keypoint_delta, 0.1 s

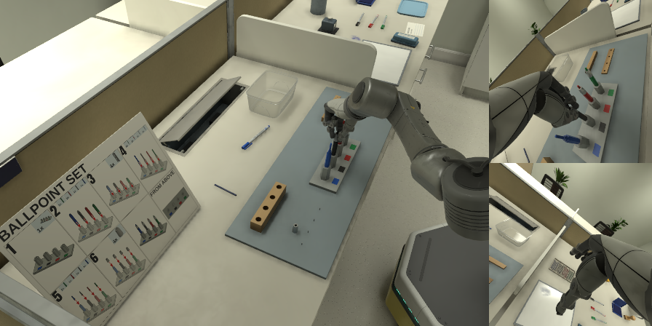R 478 447 1378, 0 100 0, -89 0 46, 104, tips 9 -10 133, 25 112 135, 7 113 135, -11 113 131. L 259 728 880, -2 100 3, 34 4 -94, 2, tips 17 -41 134, 27 -58 136, 6 -60 135, -11 -47 60. Base. Camera 865, 0 69 73, 100 -1 0

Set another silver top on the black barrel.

R500500500 L494501498500500506516500499t497491497i499503499m500505498r500500500 B500500500
